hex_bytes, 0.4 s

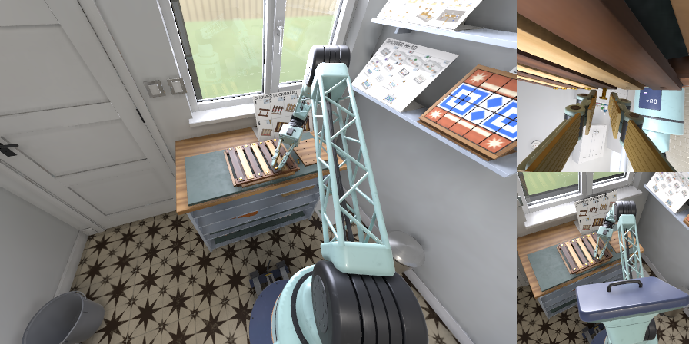R 105 669 673, -42 36 -83, 90 2 -44, 24. Camera 748, 0 74 68, 100 0 0

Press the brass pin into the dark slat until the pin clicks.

72C7687B1800800800DD4
